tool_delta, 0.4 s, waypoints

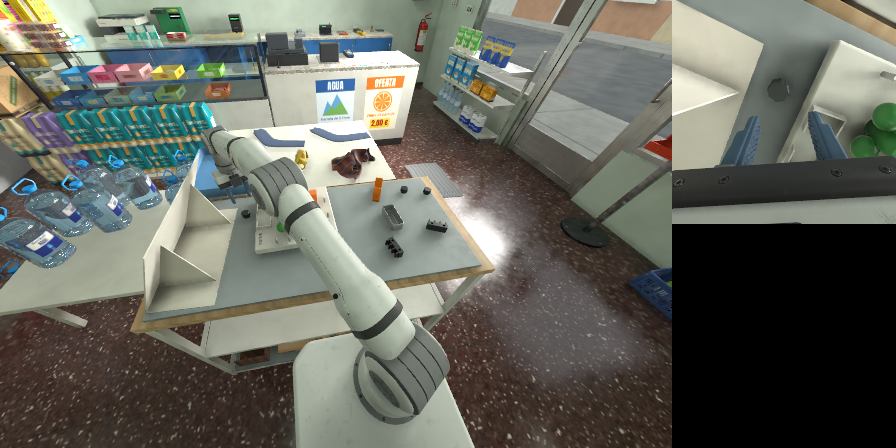R -355 556 635, 1 100 0, 80 0 60, 50. Base. Camera 678, 0 74 67, 100 0 0

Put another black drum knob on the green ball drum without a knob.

R513492560501500446500 B500500500
